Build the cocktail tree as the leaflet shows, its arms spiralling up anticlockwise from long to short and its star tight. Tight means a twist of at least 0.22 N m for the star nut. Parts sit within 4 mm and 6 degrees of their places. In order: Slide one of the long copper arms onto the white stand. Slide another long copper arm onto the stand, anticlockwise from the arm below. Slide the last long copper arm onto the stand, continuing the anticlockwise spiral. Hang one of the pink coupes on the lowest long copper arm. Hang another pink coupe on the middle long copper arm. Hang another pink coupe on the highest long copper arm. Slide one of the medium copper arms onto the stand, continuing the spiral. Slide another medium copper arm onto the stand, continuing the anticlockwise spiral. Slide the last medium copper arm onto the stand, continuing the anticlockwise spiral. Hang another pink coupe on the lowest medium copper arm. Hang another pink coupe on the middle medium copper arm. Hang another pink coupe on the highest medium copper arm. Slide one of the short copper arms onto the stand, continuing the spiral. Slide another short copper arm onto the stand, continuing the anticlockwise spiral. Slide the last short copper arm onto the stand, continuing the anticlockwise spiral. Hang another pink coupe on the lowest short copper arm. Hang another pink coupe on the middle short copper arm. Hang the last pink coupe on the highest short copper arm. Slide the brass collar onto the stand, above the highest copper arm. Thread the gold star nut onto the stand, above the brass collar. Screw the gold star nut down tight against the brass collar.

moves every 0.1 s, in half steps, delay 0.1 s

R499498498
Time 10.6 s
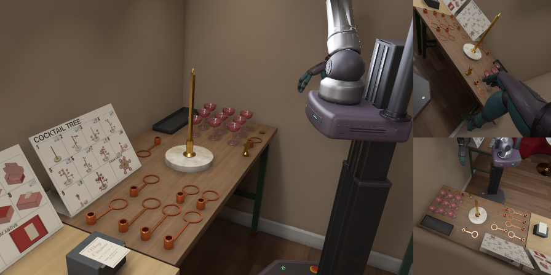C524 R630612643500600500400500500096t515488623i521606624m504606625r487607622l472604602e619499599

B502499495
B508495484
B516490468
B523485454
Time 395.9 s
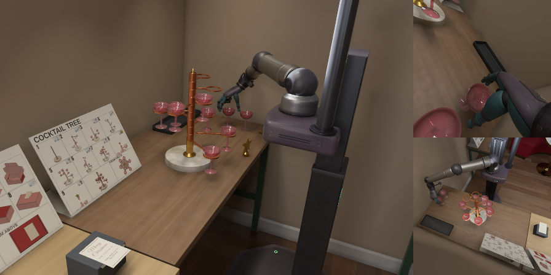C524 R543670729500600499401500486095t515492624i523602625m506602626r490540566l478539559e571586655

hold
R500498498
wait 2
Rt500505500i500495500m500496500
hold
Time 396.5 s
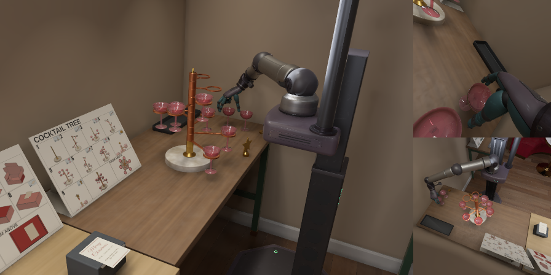C524 R543671729500600500401500487095t515492624i523601625m506602626r490540566l478539559e572587655

Rt500504500m500496500
Rt500504500i501496500m500496500
Rt500505500i501496500m500496500
Ri500496500m500496500
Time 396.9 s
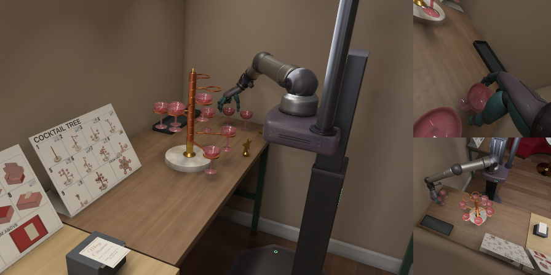C524 R543671729500600500401500487082t515498625i524595626m506596626r490540566l478539559e572587655

Rt500504500i500496500m500495500
Rt500504500i500496500m500495500
Rt500504500i500496500m500495500
Rt500504500i500495500m500495500
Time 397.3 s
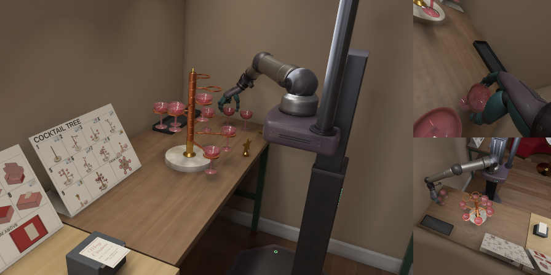C524 R543671729500600500401500487070t515505624i524589625m506589626r490540566l478539559e572587655

Rt500504500i499500500m500495500
Rt499500500m501500500
Rt500505500i500498500m500499499
Rt500509500i500495500m500496499r500500497l501500498
Rt501512500i500493500m500494499
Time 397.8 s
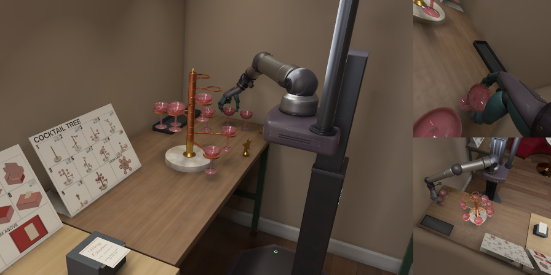C524 R543671729500600500401500487068t515506624i524589625m506588625r490540565l479539559e572587655

Rr500500497l501500497
Rt500512500i500493500m500493500r500500497l501500497
hold
Rr500500497l500500498
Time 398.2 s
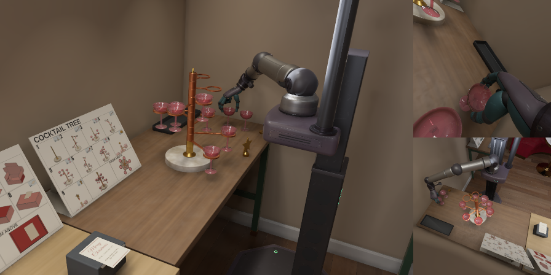C524 R543671729500600499401500487066t515507624i524588625m506588625r490540562l479539556e572587655

Rr500500497l500500498
hold
Rt501512500r500501497l500501498
hold
R500496494e488500497
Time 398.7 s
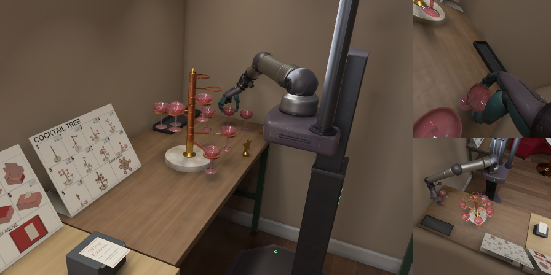C524 R543671729500600500401500487066t515506625i524587625m506587626r490541558l479540552e572587655

Rr500501499l500501499
hold
hold
Rr499501499l500501499
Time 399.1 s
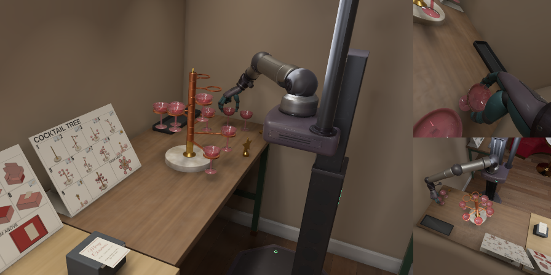C524 R543671728500600500401500487066t515506625i524587625m506587626r490542557l478541551e570586654

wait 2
R500492498
R500486498
R501476496
R499468496
R498458493
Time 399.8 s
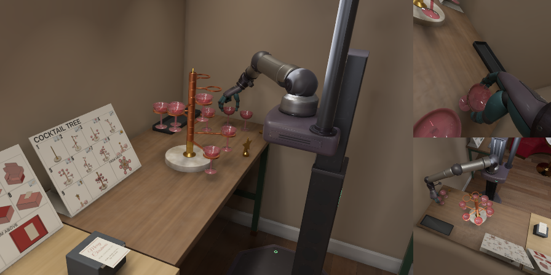C524 R543669729500600500401500487066t515506625i524587625m506587626r489542556l478542551e570585654

R500448494
R500438492
R502430492
R501420490
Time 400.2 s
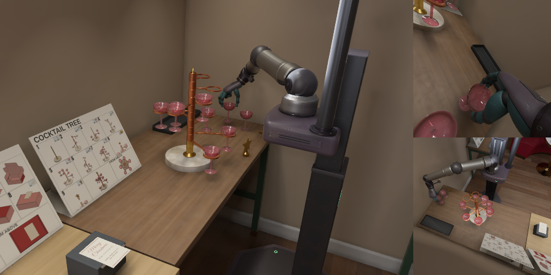C524 R543661728500600500401500487066t515506625i524587625m506587626r489542556l478542551e568578653

R501412490
R500406484
R500406477498498500500e481436479
R497406470500496500500e478434474
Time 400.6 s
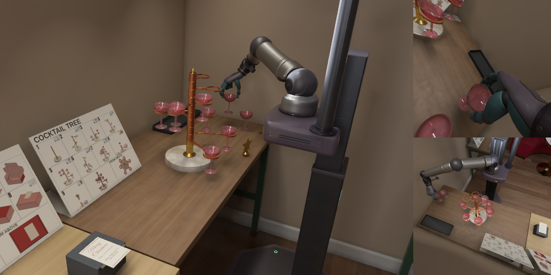C524 R543646726500600500401500487066t515506625i524587625m506587626r489542556l478542551e565565650

R495406464500494500500
R495408455500494500500
R495410449498492500500t502512500i499494500r500501500
R493418440500490500500
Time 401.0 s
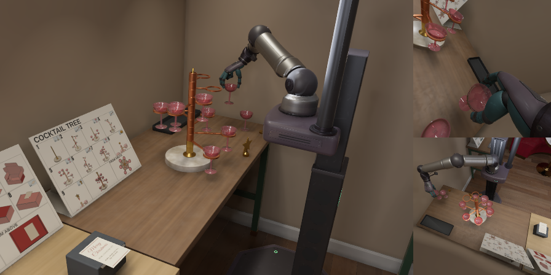C524 R542630720500600500401500484066t515507625i524587625m506587626r489542556l478542551e562552644

R492426434500490500500
R492434428500488500500e475434446
R495438424498488500500
R495440422498486500500
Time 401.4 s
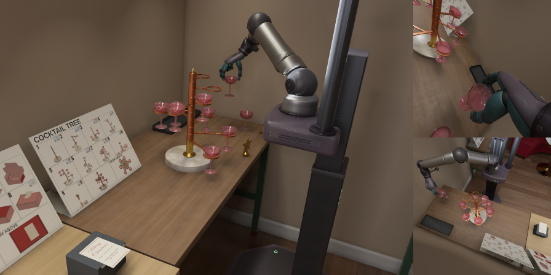C524 R540618710500600500403500477066t517506625i524587625m506587626r490543556l478542551e558540635

R496440420498488500500
R496440420500486500500
R494438420500488500500t499512499
R492438419500486500500e494444434
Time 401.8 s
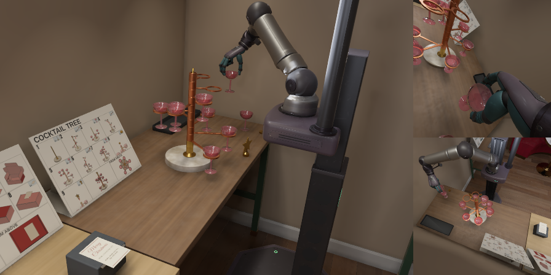C524 R539608697500600500405500470066t517506625i524587625m506587626r490543556l478542551e557529624

R492438419498488500500
R490438419498486500500
R492438419498486500500
R492442419500486500500
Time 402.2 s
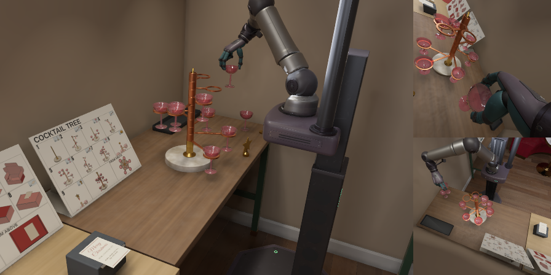C524 R538599685500600500407500464066t516507624i524587625m506587626r490543556l478542551e556522615

R492444417500486500500
R490448417500486500500e518458428
R487448414498484500500e520462429
R483450413498484500500e524464430
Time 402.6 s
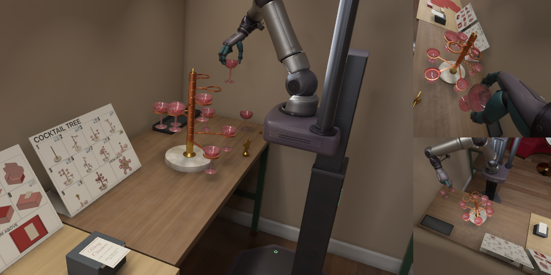C524 R536590671500600500410500456066t516507624i524587625m506587626r490543556l478542551e560513603

R482452411498482500500
R484456411500482500500
R484460409500482500500
R480466408500480500500
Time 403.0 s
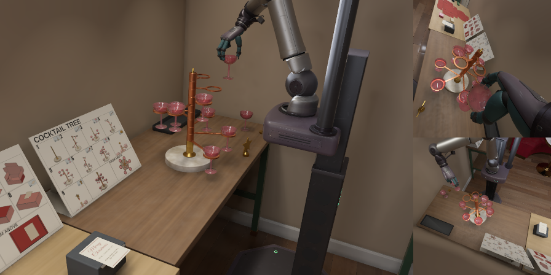C524 R533582656500600500415500447066t516507624i524587625m506587626r490543556l478542551e565507591

R477472405498478501500
R474480407498478501500
R474484407498478500500
R473488411500478500500
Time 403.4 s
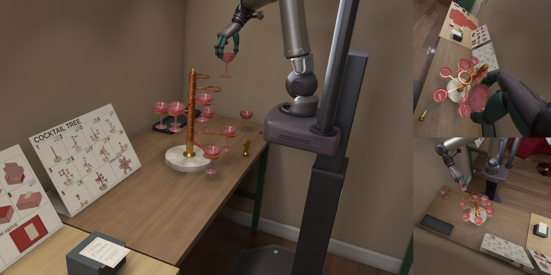C524 R529577641500600499422500437065t516507624i524587625m506587626r490543556l478542551e574502581

R471490412500480500500
R468498424500484502500
R466508433500488500500
R466516448500492500500
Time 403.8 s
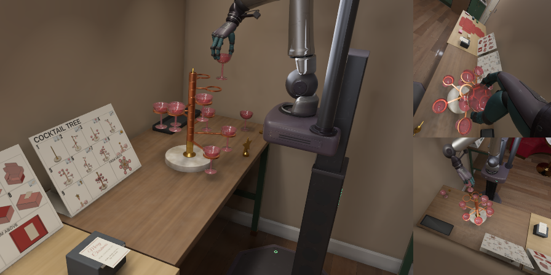C524 R523576626500600500430500429065t516507624i524587625m506587626r490543556l478542551e581500575

R469520459
R474520471
R481518479
R489514487
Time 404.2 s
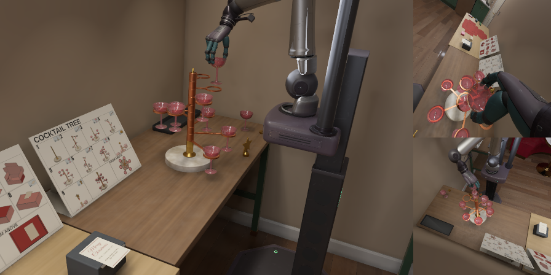C524 R517579618500600500433500426065t516507624i524587625m506587626r490543556l478542551e582500574

R494508490
R497504495500500502500
hold
hold
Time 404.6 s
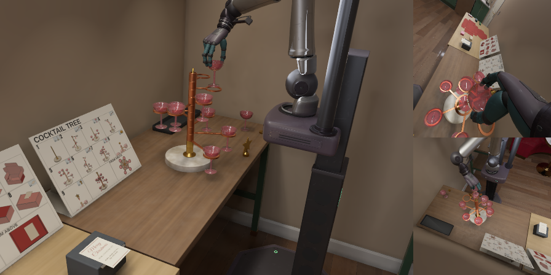C524 R516581616500600500432500426065t516507624i524587625m506587626r490543556l478542551e582500574

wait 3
R504498501
R506500501
hold
hold
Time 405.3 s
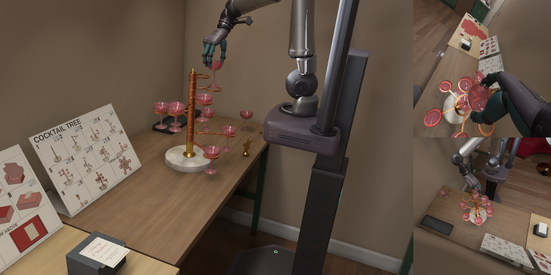C524 R516581616500600499433499426065t516507624i524587625m506587626r490543556l478542551e582500574

R502498500
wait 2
R503498503
hold
R505500505
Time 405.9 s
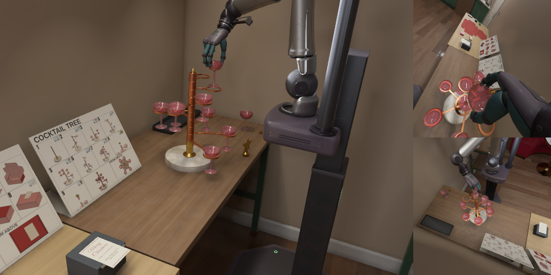C524 R516581617500600499433499426065t516507624i524587625m506587626r490543556l478542551e581500574

R503500505
R503504503
R502506500
R504510501
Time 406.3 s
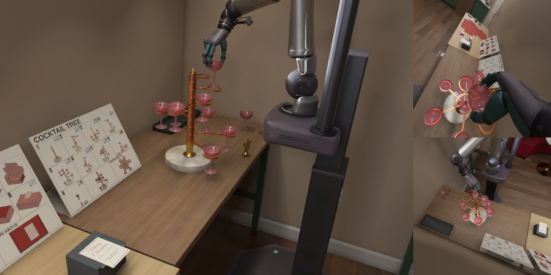C524 R516582617500600499432499426065t516507624i524587625m506587626r490543556l478542551e581500574

R504512501
R504514501
R502514499e486502497
R502514499e486502497
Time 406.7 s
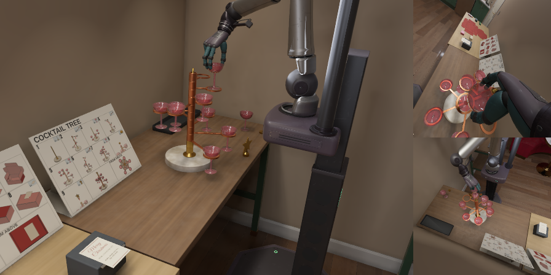C524 R516584617500600499432499426065t516507624i524587625m506587626r490543556l478542551e580500575

R502512499e488502499
R502514500e491502502
R502516500
R502520500
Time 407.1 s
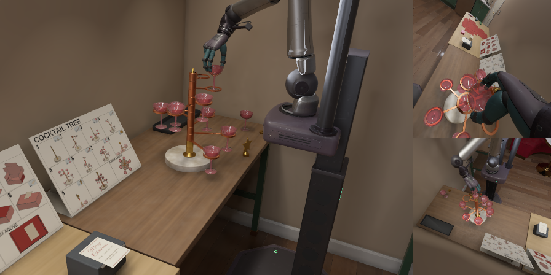C524 R516587617500600499433499426065t516507624i524587625m506587626r490543556l478542551e578501574

R502522500
hold
hold
hold
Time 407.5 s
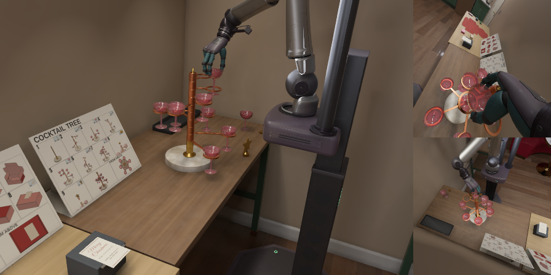C524 R516590617500600499433499426065t516507624i524587625m506587626r490543556l478542551e576501575

R504500499
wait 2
R502502500
R502508500
R502520500
R502530500
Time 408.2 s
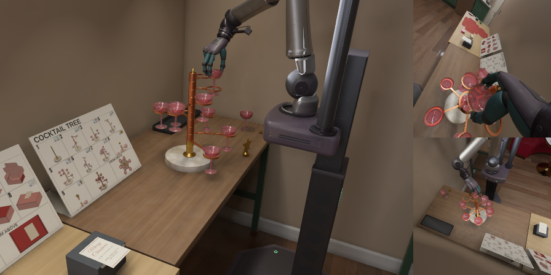C524 R516591617500600499433499426065t516507624i524587625m506587626r490543556l478542551e576501575

R502538500
R502542499
R502540499
R504536499
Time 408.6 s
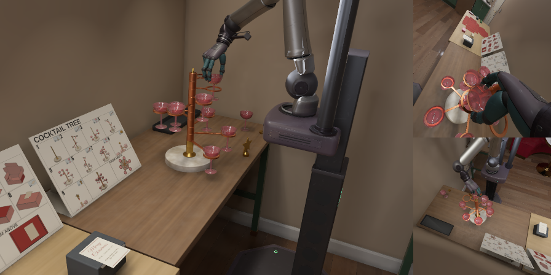C524 R516598617500600499433499426065t516507624i524587625m506587626r490543556l478542551e572502577

R504526499
R504518501
R502512500
R502510499
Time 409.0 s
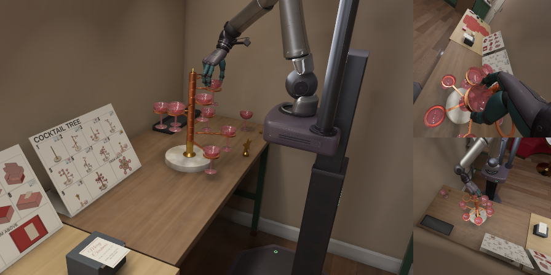C524 R516602617500600499433499426065t516507624i524587625m506587626r490543556l478542551e570503578

R502506499
hold
hold
hold
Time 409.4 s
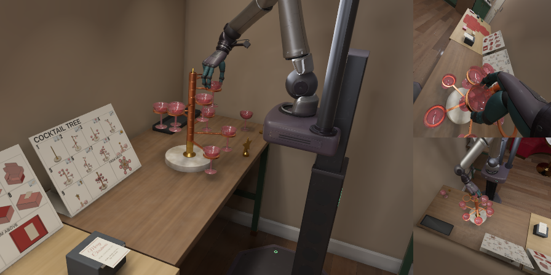C524 R516604617500600499433499426067t516506624i524588625m506588625r490543556l478542551e569503578

R502500500t500506500i500497500m500497499
Rt500499500i500499500m500499500
Rt500498500i500502500m500502500
Rt500496500i500504500m500504500
Rt500490500i500511500m500511500r500499502l500499501
Rt500486500i500513500m500513500r500500504l501497503
Rt500490500i500509500m500509500r500499504l500499504
Rr501497504l500499503
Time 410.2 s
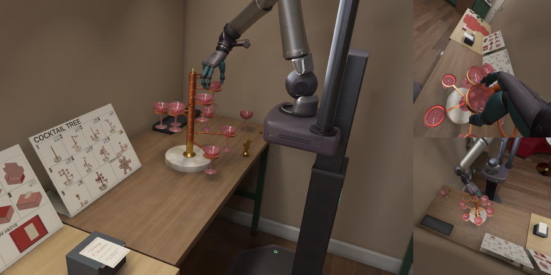C524 R516604617500600499433499426087t515496624i524599625m506598626r490542558l478541552e569503578

Rr500497504l501499505
Rr500499504
Rr500501503l501500504
Rr500500502l500500502
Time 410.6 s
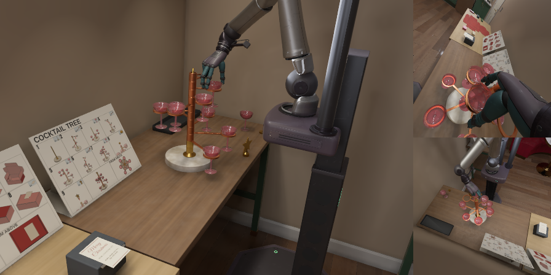C524 R516604617500600499433499426095t515492624i524602625m506601626r490540563l479539558e569503578

Rr500500502
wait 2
R502490499
R504480499
R502464499
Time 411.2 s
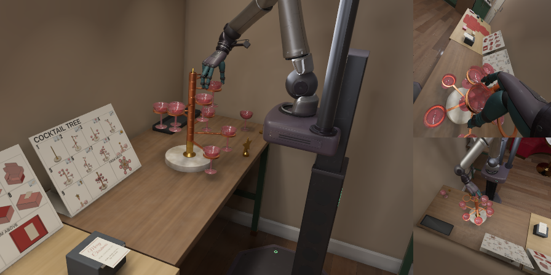C524 R516603617500600499432499426095t515492624i524602625m506601626r490540566l479539559e570503578

R504450501
R505432505
R511422515500504500500
R530430537500512500500
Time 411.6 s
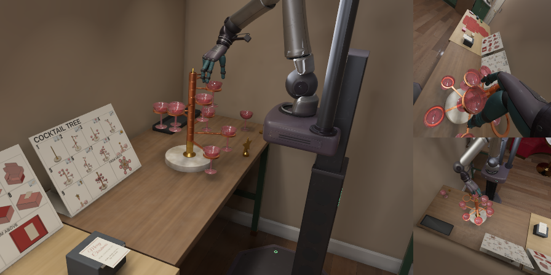C524 R516594618500600500433499426095t515492624i524602625m506601626r490540566l479539559e575501576

R548450562500520500500
R562480582500526500500
R567504592500528500500
R568522596498530500500e461512531
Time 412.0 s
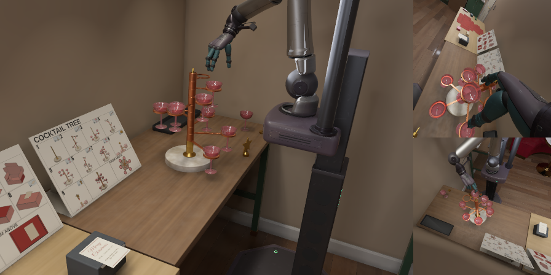C524 R524587628499600500424499435095t515492624i524602625m506601626r490540566l479539559e577501577

R570528597500530498500e453516539
R566532596500528498500
R564534595500528498500
R560540596500526500500
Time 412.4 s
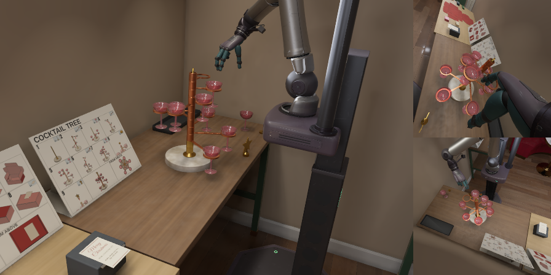C524 R534591642500600499415500447095t515492624i524602625m506601626r490540566l479539559e571503583

R557544599500526500500
R551552598502524500500
R548556595502524500500e462546583
R543560591502524500500
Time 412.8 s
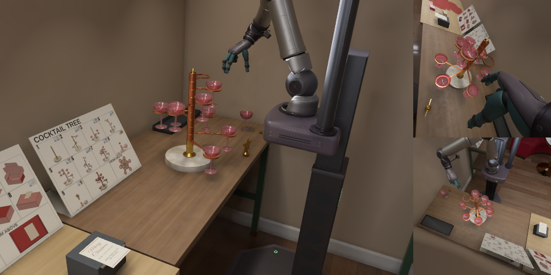C524 R543598659500600499408499460095t515492624i524602625m506601626r490540566l479539559e564509595

R543564591500522500500
R541566591500522498500
R541568591502520499500
R539570590502520500500e495562585
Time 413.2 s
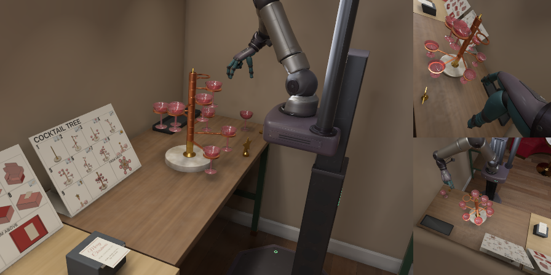C524 R551610677500600499403500475095t515492624i524602625m506601626r490540566l479539559e559520614

R537570588502520500500e499566584
R535570589502520500500e504570582
R533570589502522500500e511570577
R533572587502522500500e516572574
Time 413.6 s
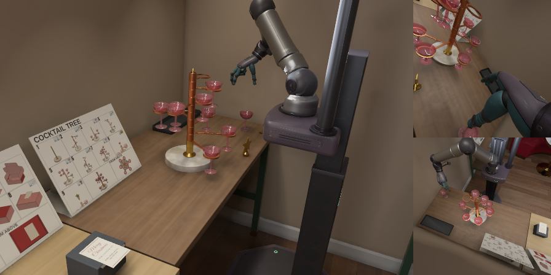C524 R556621691500600499401500485095t515492624i524602625m506601626r490540566l479539559e559529625

R532572585502520500500
R533576581502518500500
R534580577502518500500
R530586568502518500500
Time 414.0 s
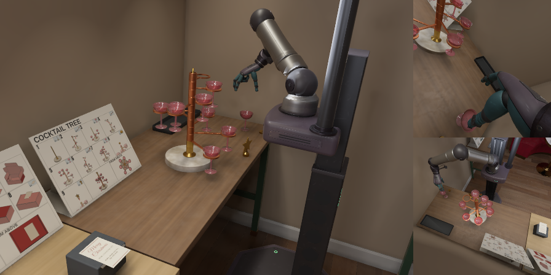C524 R562633706500600499400500496095t515492624i524602625m506601626r490540566l479539559e562541638

R522592557502516500500
R514594543502512500500e516578541
R509592529
R507580514
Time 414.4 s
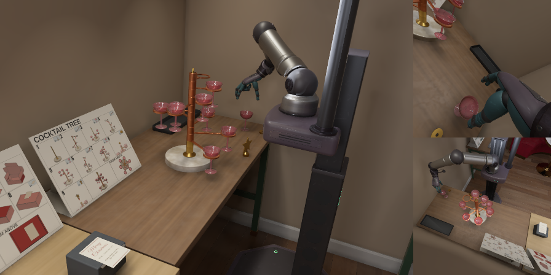C524 R566651717500600499400500506095t515492624i524602625m506601626r490540566l479539559e568558649

R505566503502502500500
R502548499
R500532498
hold
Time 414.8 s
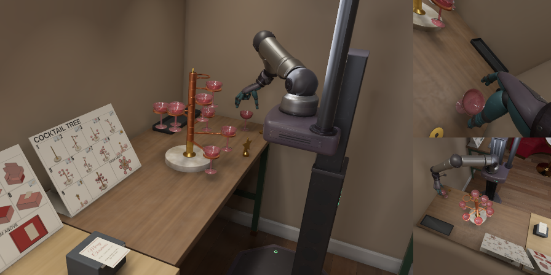C524 R567662719500600499400500507095t515492624i524602625m506601626r490540566l479539559e569564651

hold
R501500496
hold
hold
hold
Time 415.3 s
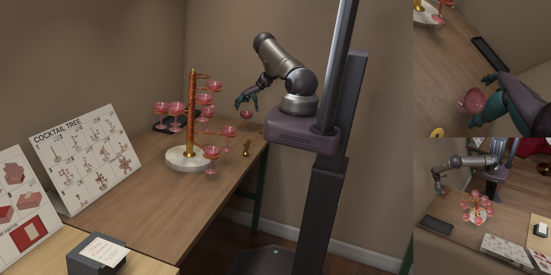C524 R567664719500600500400500508095t515492624i524602625m506601626r490540566l479539559e569565651

hold
hold
R501496496
R499496496
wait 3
R502502499
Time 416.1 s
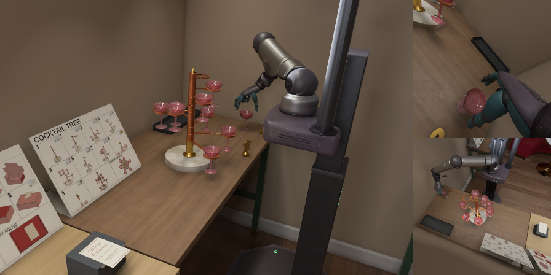C524 R566664718500600500400500508095t515492624i524602625m506601626r490540566l479539559e569564651

R504506501
R505514503
R505520503
R506526501
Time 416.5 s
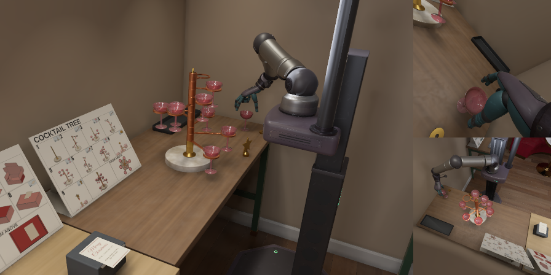C524 R567666719500600500400500508095t515492624i524602625m506601626r490540566l479539559e570566652

R502526499
R502522499
R500514498
hold
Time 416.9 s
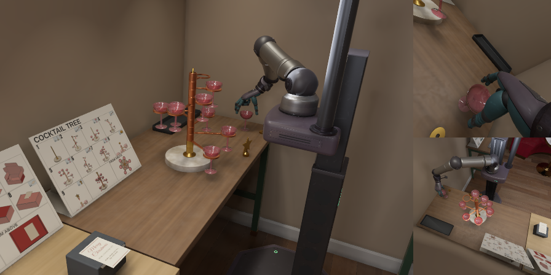C524 R567670719500600500400500508095t515492624i524602625m506601626r490540566l479539559e571569653

R500502498
hold
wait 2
Rt500506500i500495500m500496500
hold
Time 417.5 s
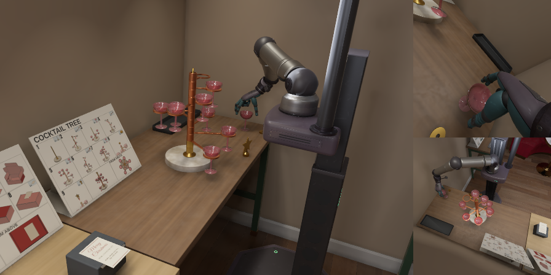C524 R567671719500600500400500508094t515492624i524602625m506601626r490540566l479539559e571570653

Ri500496500m500496500
Rt499505500i500496500m500495500
Rt499506500i500495500
Rt500506500m500495500
